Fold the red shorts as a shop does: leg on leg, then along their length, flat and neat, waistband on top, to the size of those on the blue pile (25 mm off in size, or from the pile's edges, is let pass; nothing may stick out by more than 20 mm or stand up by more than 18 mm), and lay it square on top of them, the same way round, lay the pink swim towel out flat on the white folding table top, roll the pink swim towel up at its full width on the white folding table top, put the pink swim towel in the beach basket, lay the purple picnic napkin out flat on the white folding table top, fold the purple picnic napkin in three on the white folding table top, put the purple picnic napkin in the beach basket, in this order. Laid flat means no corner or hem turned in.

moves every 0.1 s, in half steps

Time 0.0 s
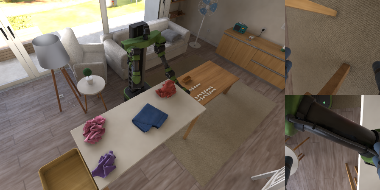C548 R486758588500600500563500422126t500425646i512574647m488574647e501783544 L675916580530588463445548568126t500575645i512426647m488426647e615836653

R500502503
L514492514500496500500
L534478537500492500500
L554466559500486500500
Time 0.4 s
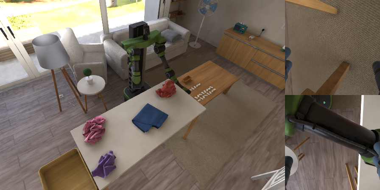C548 R486758588500600500563500422126t500425646i512574647m488574647e501784544 L678914583531588464443548567126t500575645i512426647m488426647e616836655

L566458570500484500500
L569454575500482500500
L572452575500482500500
L563440560498484497500
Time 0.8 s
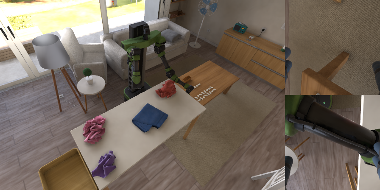C548 R486758588500600500563500422126t500425646i512574647m488574647e501784544 L689907594534588467437548561126t500575645i512426647m488426647e618839661

L548426536493488491500
L535414516489494486500
L529406505485496484500
L527402502485496484500
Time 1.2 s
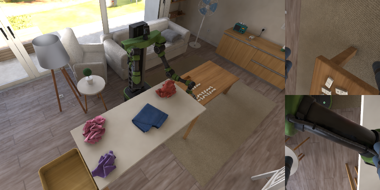C548 R486758588500600500563500422126t500425646i512574647m488574647e501784544 L695894597541584464438554556126t500575645i512426647m488426647e619842665

L526402500485496484500
L524402499486496483500
L524402499486496483500
L520420500489498486500
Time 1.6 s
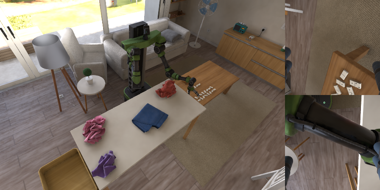C548 R486758588500600500563500422126t500425646i512574647m488574647e501784544 L700876597550576458442565549126t500575645i512426647m488426647e618843667

hold
L506480501
hold
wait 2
R500500503 L500500503
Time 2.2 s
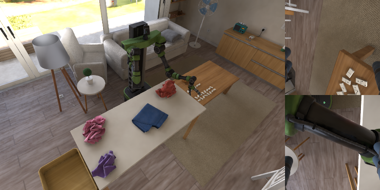C548 R486758588500600500563500422126t500425646i512574647m488574647e501784544 L701872597552574456444568548126t500575645i512426647m488426647e618843667

R500496503 L500496503
R500490503e504480499 L500490503e502486499
R500482503e503472500 L500480500e503476498
R498472501e503464500 L500470500e503464498
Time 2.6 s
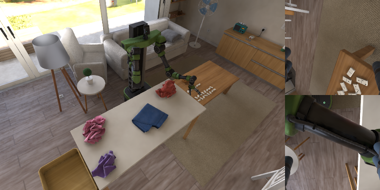C548 R486756588500600500563500422126t500425646i512574647m488574647e501782544 L701870597552574456444568548126t500575645i512426647m488426647e618842667

R498462501e503454500 L500462500e502456499
R498454501e503444500 L498454501e502448499
R500444503e504436499 L500444503e503442498
R500438503e504428499 L500436503e503440498
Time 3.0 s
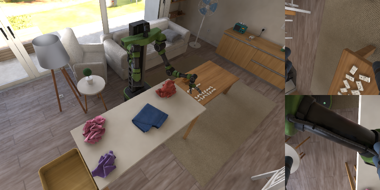C548 R486748588500600500563500422126t500425646i512574647m488574647e501775544 L701862597552574456444568548126t500575645i512426647m488426647e618834667

R500434503e504424499 L500434503e505440496
R500440503e504430499 L500438500e505440496
R500444503e504436499 L500444500e503442498
R500448503e504438499 L500446500e503442498
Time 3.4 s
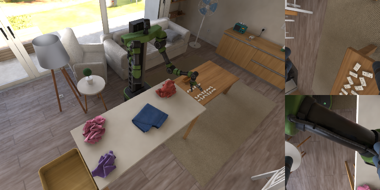C548 R486738588500600500563500422126t500425646i512574647m488574647e501764544 L701852597552574456444568548126t500575645i512426647m488426647e619825667

R500450503e503440500 L498450501e502444499
R498448504e503440500 L500448503e503442498
R497446502e503438500 L500446503e503442498
R498446501e503438500 L501446502e503442498
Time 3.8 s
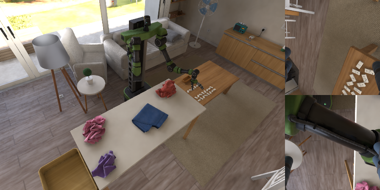C548 R486729588500600500563500422126t500425646i512574647m488574647e501756544 L701843597552574456444568548126t500575645i512426647m488426647e619817667

R498448501e504440499 L500446500e503442498
R500450503e506442501 L500448500e503442498
R500446503e504438499 L498446501e503442498
R500446503e504438499 L500446503e503442498
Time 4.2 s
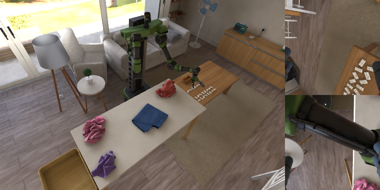C548 R486720588500600500563500422126t500425646i512574647m488574647e501747544 L701834597552574456444568548126t500575645i512426647m488426647e619808667

R500446503e504438499 L500446503e503442498
R500448503e504440499 L500448503e503442498
R500450503e504440499 L498448501e503442498
R500450503e504442499 L498448501e503442498
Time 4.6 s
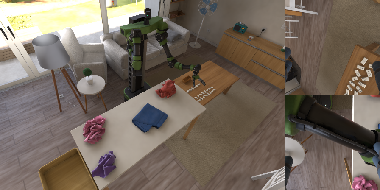C548 R486711588500600500563500422126t500425646i512574647m488574647e501738544 L701826597552574456444568548126t500575645i512426647m488426647e619799667

R500450503e504442499 L498448501e503442498
R498446504e504438499 L501446502e503442498
R498446504e504438499 L501446502e503442498
R498448504e503440500 L501448502e503442498
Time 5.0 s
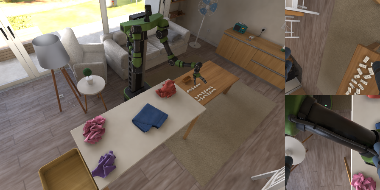C548 R486703588500600500563500422126t500425646i512574647m488574647e501729544 L701817597552574456444568548126t500575645i512426647m488426647e619790667

R498448501e504440499 L500446503e503442498
R498450501e504442499 L498448501e503442498
R498448501e504440499 L498448501e503442498
R500448503e504438499 L498448501e503442498
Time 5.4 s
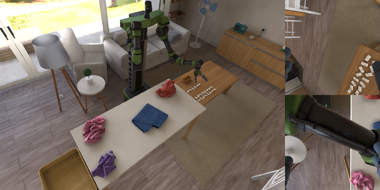C548 R486694588500600500563500422126t500425646i512574647m488574647e501721544 L701808597552574456444568548126t500575645i512426647m488426647e619782667

R500446503e506438501 L500448503e503442498
R500446503e506438501 L500446503e503442498
R500448503e506440501 L500448503e503442498
R498448504e504438499 L500446503e503442498
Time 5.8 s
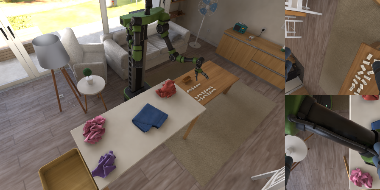C548 R486685588500600500563500422126t500425646i512574647m488574647e501712544 L701800597552574456444568548126t500575645i512426647m488426647e619773667

R498450504e504440499 L498448501e503442498
R498448504e504440499 L498446501e503442498
R500448503e506440501 L498446501e503442498
R500450503e506442501 L501450502e503442498
